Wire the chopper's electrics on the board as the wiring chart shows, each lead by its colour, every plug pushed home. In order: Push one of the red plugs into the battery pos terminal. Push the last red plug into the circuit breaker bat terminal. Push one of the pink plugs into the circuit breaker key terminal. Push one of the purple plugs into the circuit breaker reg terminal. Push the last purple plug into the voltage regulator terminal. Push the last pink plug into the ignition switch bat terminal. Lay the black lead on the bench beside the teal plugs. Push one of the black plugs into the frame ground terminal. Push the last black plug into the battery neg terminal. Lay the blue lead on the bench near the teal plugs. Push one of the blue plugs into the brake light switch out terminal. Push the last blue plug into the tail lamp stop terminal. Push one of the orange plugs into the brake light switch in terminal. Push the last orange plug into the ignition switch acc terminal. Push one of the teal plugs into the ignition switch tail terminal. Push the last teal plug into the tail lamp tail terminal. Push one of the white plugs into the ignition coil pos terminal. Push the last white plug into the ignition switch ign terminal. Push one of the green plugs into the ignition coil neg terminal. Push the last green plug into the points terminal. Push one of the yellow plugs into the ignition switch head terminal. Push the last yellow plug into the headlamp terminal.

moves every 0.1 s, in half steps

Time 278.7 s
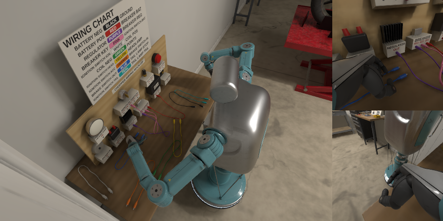C551 R586756527557579522501526403010t518529607i517565607m506543574e623698532 L437769410530582548585500448011t518471606i518435607m506456574e479716310

L505532548503490499500
L505522534
L504512519502496501500
L503504507500498500500
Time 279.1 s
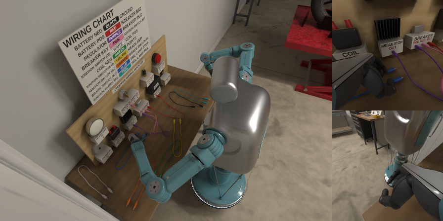C551 R586756527557579522501526403010t518529607i517565607m506543574e623698532 L438773416528582550587500451011t518471606i518435607m506456574e477721315

L500500500
hold
R498500499
R489500491
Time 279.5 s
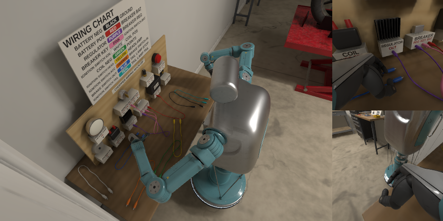C551 R586756527557579522501526403010t518529607i517565607m506543574e622698532 L438773416528582550587500451011t518471606i518435607m506456574e477721316

R477500484497502501500
R463502472494504501500
R449504464493506500500
R440504456490506501500
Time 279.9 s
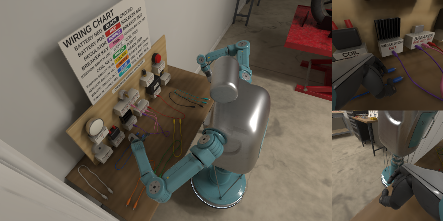C551 R579756521557580518499523403010t518529607i517565607m506543574e615695535 L438773416528582550587500451011t518471606i518435607m506456574e477721316

R434504452490506501500
R432508451490506501500
R432512451490506501500
R432512451491508504500
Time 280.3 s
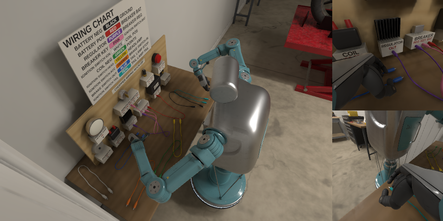C551 R564758511558581510495516401010t518529607i517565607m506543574e600692537 L438773416528582550587500451011t518471606i518435607m506456574e477721316

R432510451491508504500
R434512452490508501500
R433516453490506501500
R433520456491506504500
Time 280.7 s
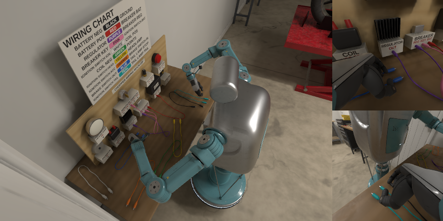C551 R548761499558581501490508401010t518529607i517565607m506543574e584692536 L438773416528582550587500451011t518471606i518435607m506456574e477721316

R433522456492506502500
R435530457492506502500
R438536456493504503500
R444538458494504501500
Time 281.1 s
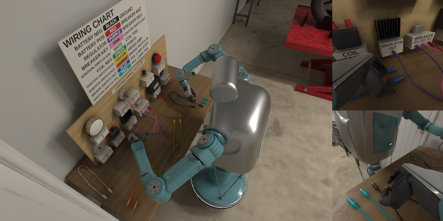C551 R536767490557582495486504401010t518529607i517565607m506543574e570697533 L438773416528582550587500451011t518471606i518435607m506456574e477721316

R452534460494504501500
R462528470496504502500
R475520480496502502500
R487510490
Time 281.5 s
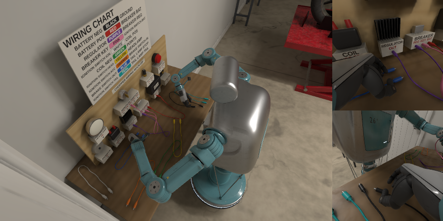C551 R527773483557582491484500401010t518529607i517565607m506543574e561702529 L438773416528582550587500451011t518471606i518435607m506456574e477721316

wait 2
R500500500
hold
R504502500
R510506499
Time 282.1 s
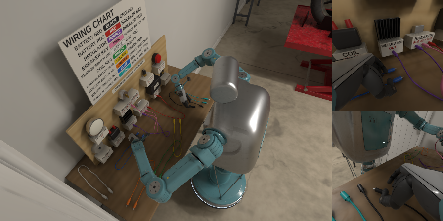C551 R527773483556582491484500401010t518529607i517565607m506543574e561703529 L438773416528582550587500451011t518471606i518435607m506456574e477721316

R518510497
R521514497
R520520498
R517524499
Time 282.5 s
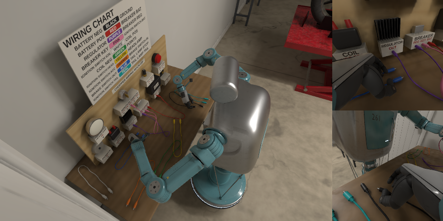C551 R531776482556582491484500401010t518529607i517565607m506543574e563704530 L438773416528582550587500451011t518471606i518435607m506456574e477721316

R510526499
R506526499
R502522501
R499516502
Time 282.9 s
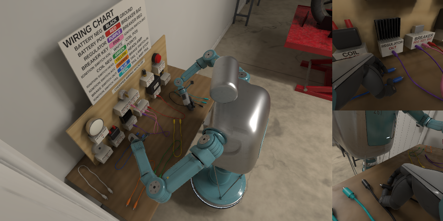C551 R533781482557582491484500401010t518529607i517565607m506543574e563706530 L438773416528582550587500451011t518471606i518435607m506456574e477721316

hold
R500506500
Ri500500501
Rt498500500m499500501
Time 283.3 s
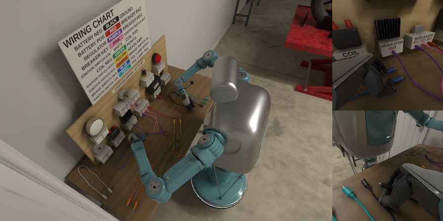C551 R533782482556582491484500401010t519529606i518565607m506543574e563707529 L438773416528582550587500451011t518471606i518435607m506456574e477721316

hold
hold
Rt499504500i500497501
Rt499505500i500496501
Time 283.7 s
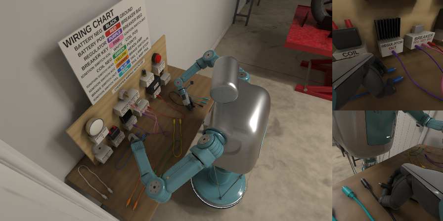C551 R533782482556582491484500401009t519529606i518564607m506543574e563707529 L438773416528582550587500451011t518471606i518435607m506456574e477721316

Ri500496500m501500500
Rt499503500i500495500
Ri500495500
Rt499501500
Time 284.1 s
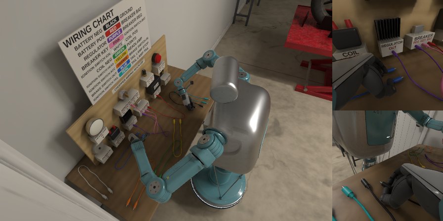C551 R533782482556582491484499401003t519533606i518559607m507543574e563707529 L438773416528582550587500451011t518471606i518435607m506456574e477721316

Rt499499500i500499500
Rt499502498i500498498m500500498
Rt500505497i501495497m500500497
Rm500500497
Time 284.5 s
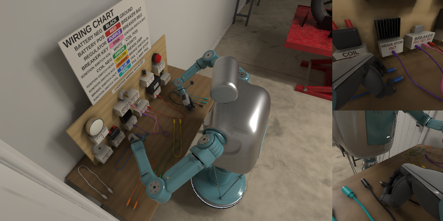C551 R533782482556582491484500401002t519534605i519558606m507544573e563707529 L438773416528582550587500451011t518471606i518435607m506456574e477721316

Rt500506498i501494498m500500497
Rm500500497
Rm500500497
Rm500500497
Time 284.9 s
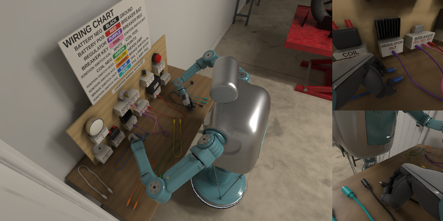C551 R533782482556582490484499401001t518535605i519558606m507544569e563707529 L438773416528582550587500451011t518471606i518435607m506456574e477721316

R501498503
R501484503i501494498m500500497
R499470502503494499500t500504499m500500497
R497462501504486500500t500502500i500497499m500500497
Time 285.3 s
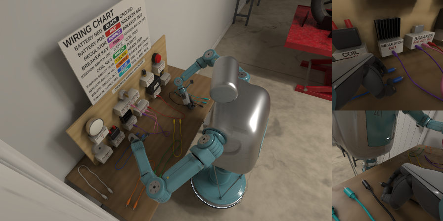C551 R533779483557582492486500401001t518535605i519558607m507544565e563705530 L438773416528582550587500451011t518471606i518435607m506456574e477721316

R493466503504476500500m500501498
R489470510506470501500m500501500e466474483
R486476519508466503500
R484480525509466501500
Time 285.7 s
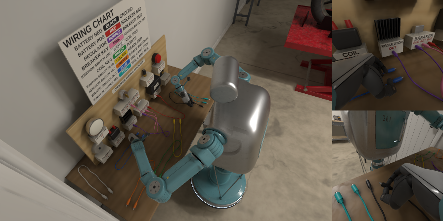C551 R531772485555583507506505400002t518534606i518558607m507545564e558700527 L438773416528582550587500451011t518471606i518435607m506456574e477721316

R483482532507466500500m500500501
R481482538508466503500t501503499
R479482541508466503500
R479486541509466501500
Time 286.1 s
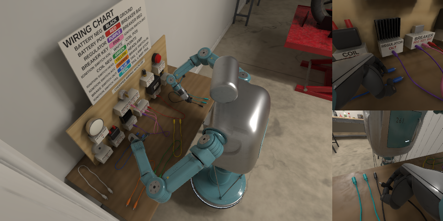C551 R526768494550583525530510405002t518534606i518558607m507545565e551697523 L438773416528582550587500451011t518471606i518435607m506456574e477721316

R477492540509466501500
R479494541508464503500
R481492538508464503500
R485492531508466503500
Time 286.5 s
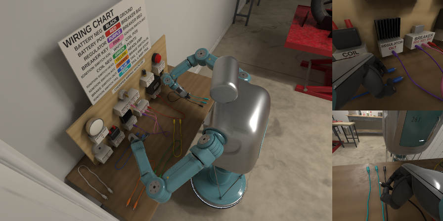C551 R522767503540582541553516417002t518534606i518558607m507545565e547695519 L438773416528582550587500451011t518471606i518435607m506456574e477721316

R488492523508466503500
R490492520505464503500
R492490521502464504500i500498499
R493490522502466504500
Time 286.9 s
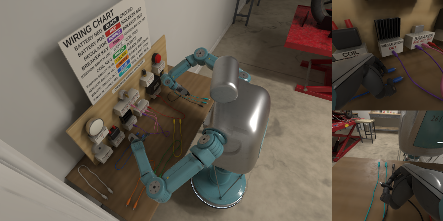C551 R519765508526581553572520434002t518534606i518558607m507545565e545692518 L438773416528582550587500451011t518471606i518435607m506456574e477721316

R493492522502466504500
R492492521501466503500
R492492521501464503500
R493492519502464504500e506478501
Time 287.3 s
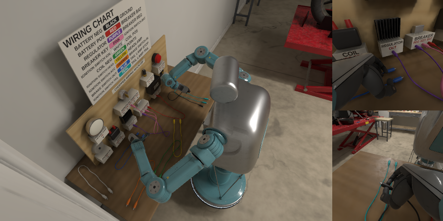C551 R517763513512581558584522451002t518534606i518558608m507545565e546689518 L438773416528582550587500451011t518471606i518435607m506456574e477721316

R494494517502466504500
R495494516501466503500
R494494517500466504500
R494494517501466503500
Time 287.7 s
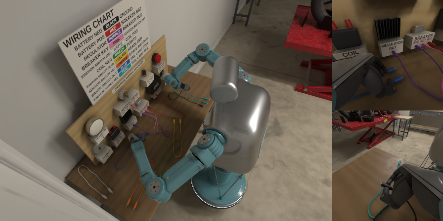C551 R515762517492580559594526478002t518534606i518558608m507545565e548686519 L438773416528582550587500451011t518471606i518435607m506456574e477721316

R492494516502466504500
R493496515502464504500
R493496515501464503500
R490496515501466503500
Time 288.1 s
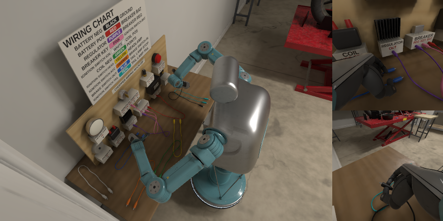C551 R512761520475579556596528503002t518534606i518558608m507545565e551683521 L438773416528582550587500451011t518471606i518435607m506456574e477721316

R489498517500466504500
R489498517500466504500
R489498517499466506500
R490500515495466504500
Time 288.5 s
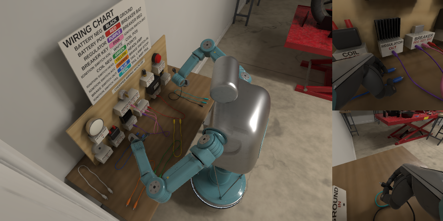C551 R510760523462579549592530524002t518534606i518558608m507545565e556681524 L438773416528582550587500451011t518471606i518435607m506456574e477721316

R492504514492466505500e541506525
R493506515491466506500
R494508513491466506500e547516527
R492506514492466505500e548522525
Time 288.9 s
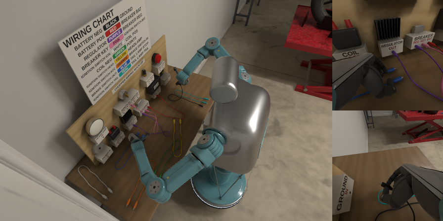C551 R507761526447579531581536546002t518534606i518558608m507545565e565683529 L438773416528582550587500451011t518471606i518435607m506456574e477721315

R489508514492466505500
R489510517491466506500
R488514519491466506500t502504498i501496499
R484512518492466505500t501503499i500497499e543518515
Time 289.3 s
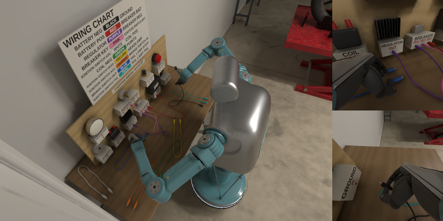C551 R504763528439578511566543562002t518534606i518558608m507545565e575686533 L438773416528582550587500451011t518471606i518435607m506456574e478721316

R483512520492468505500e541526514
R482514522491468506500
R474514526491470506500t501504498i501496498
R466510528495476504500t501505498m500500499
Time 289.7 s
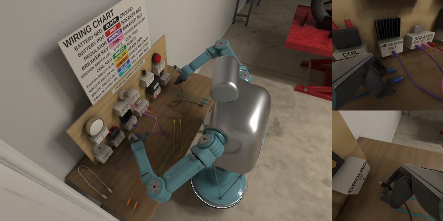C551 R500766532435576492548549573001t519535606i518557608m507545565e582690535 L438773416528582550587500451011t518471606i518435607m506456574e478721316

R463508526498486503500i501495497
R464506520499494502500t500506497i501494497m500500498
R473504514t500505498i501495498
Rt500503499i500497499
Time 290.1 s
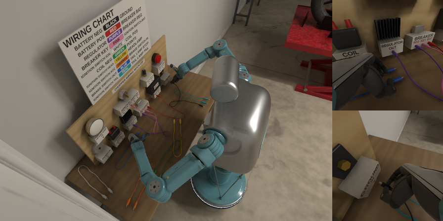C551 R493768537435575486542550576001t519535606i519557608m507545563e578692535 L438773416528582550587500451011t518471606i518435607m506456574e478721316

Rt500502499m500500501
hold
Rm500500502
R499500502500498500500t501504498i501496498m500500501
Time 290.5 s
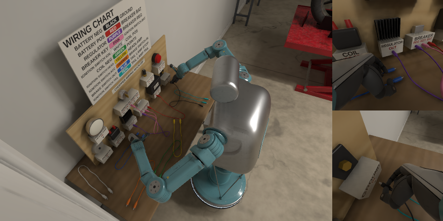C551 R492768537435575487542550576001t519535606i518557608m507545564e578692535 L438773416528582550587500451011t518471606i518435607m506456574e478721316

R498500503499496497500m500500499
R495500504498494496500t501505498i501495498
R492498505498492496500t500505498
R494500506498492496500
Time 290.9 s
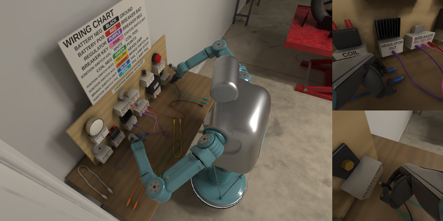C551 R491768537437576483540550577001t519535606i519557608m507545563e577692535 L438773416528582550587500451011t518471606i518435607m506456574e478721316

R494502506498492496500
R494502506499494497500
R494500506
R492500505
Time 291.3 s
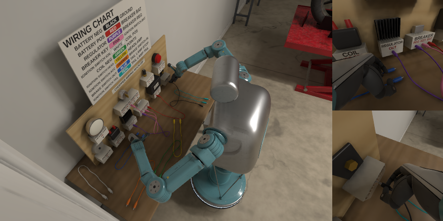C551 R490768538440577480538550578001t519535606i519557608m507545563e576692534 L438773416528582550587500451011t518471606i518435607m506456574e478721316

R492500505
R492500505
R493500503i501495497
Rt502506497i501494496
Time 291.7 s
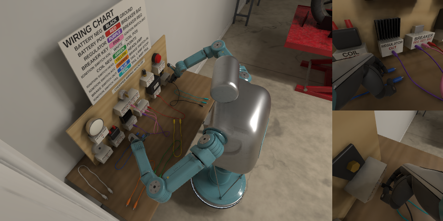C551 R489768539440577480538550578001t518535606i519557608m507545563e575692534 L438773416528582550587500451011t518471606i518435607m506456574e478721316

Rt502507497i501493496
Rt502508497i501492496
Rt502509496i502492495
R496498502t503515493i503487492
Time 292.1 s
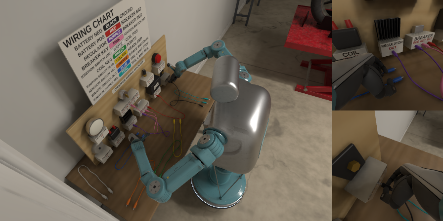C551 R489768539440577480538550578001t518535606i518557608m507545563e575692534 L438773416528582550587500451011t518471606i518435607m506456574e478721316

R492498505t503521488i504482487
R490498505i504481487
R489500507t503521487
R488500509i505481486
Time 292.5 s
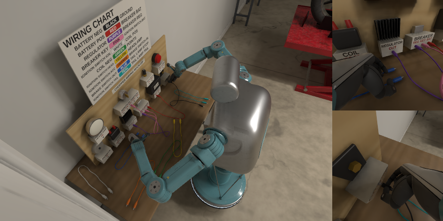C551 R488768539440577480538550578000t517535606i519557608m507545563e574692534 L438773416528582550587500451011t518471606i518435607m506456574e478721316

R485498509t504521487
R483498508
R482498510
hold
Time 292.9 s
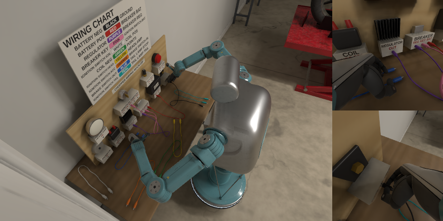C551 R487768540440578480538550578000t516536606i518557608m507545563e573692534 L438773416528582550587500451011t518471606i518435607m506456574e478721316

R488498509t504520487
hold
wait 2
R492498505t504517490i504483489
R497498501t503515492i503485491m500501499
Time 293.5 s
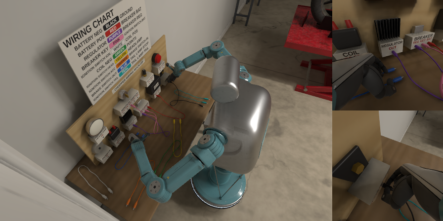C551 R487768540440577480538550578000t516536606i518557608m507545563e573692534 L438773416528582550587500451011t518471606i518435607m506456574e478721316

R501498498t503513493i503487492
R505500496t503512494i503488493
Rt502510495i502490494
Rt501506497i501494496
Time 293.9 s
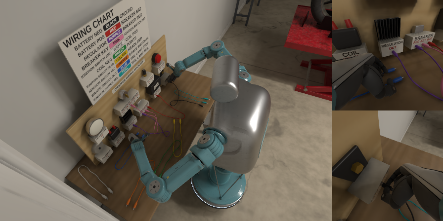C551 R488768540440577480538550578001t517535606i518557608m507546562e574692534 L438773416528582550587500451011t518471606i518435607m506456574e478721316

Ri502493496
Rt501507497i502492496
Rt501506498i501494497
Rt500502499i500498499
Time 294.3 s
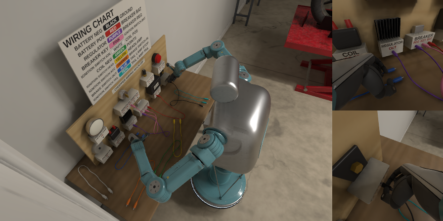C551 R488768540440577480538550578001t518535606i519557608m507546562e574692534 L438773416528582550587500451011t518471606i518435607m506456574e478721316

Rt500499500i499500500
Rt500498500i500501500
Rt500498500i500502500
Rt500498500i500503500
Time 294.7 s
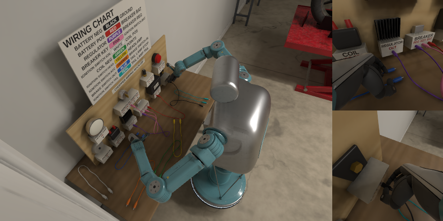C551 R488768539440577480538550578004t518533606i519559609m507546562e574692534 L438773416528582550587500451011t518471606i518435607m506456574e478721316

Rt500495500i499507499m500499502
Rm500498506
Rt500498500m500498507
Ri500501500m500499507
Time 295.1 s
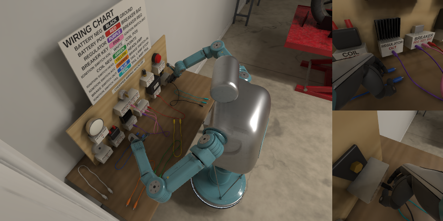C551 R488768539440577480538550578010t518529606i518565608m507543569e574692534 L438773416528582550587500451011t518471606i518435607m506456574e478721316

R502498501m499500506
R512490503
R524480503
R533474500500504500500m500500501
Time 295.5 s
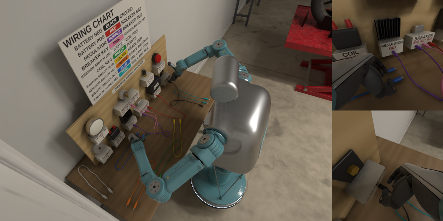C551 R491765540440577480538550578010t518529606i518566608m506543573e577691535 L438773416528582550587500451011t518471606i518435607m506456574e478721316

R536474492500510500500
R535480482503520499500
R534490476504528498500
R530496474506534499500
